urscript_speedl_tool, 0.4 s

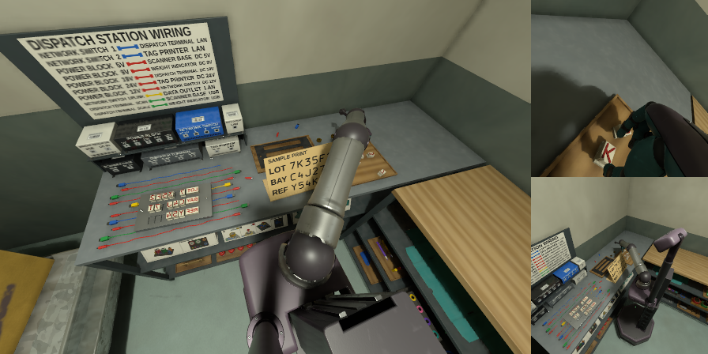R 509 718 734, 2 100 -5, 90 0 45, 25, tips 15 19 124, 15 74 125, 6 43 74, -10 40 66, -21 39 60. Base. Camera 772, 0 83 56, 100 0 0

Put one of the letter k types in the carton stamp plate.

speedl(in_tool([0.002, 0.000, 0.018, 0.00, 0.00, 0.00]), a=5)
rq_move(189)
set_thumb([0.000, 0.000, 0.000])
set_index([0.000, 0.000, 0.000])
set_middle([0.000, 0.000, 0.000])
set_ring([0.000, 0.000, 0.000])
set_little([0.000, 0.000, 0.000])
set_base([0.000, 0.000, 0.000])
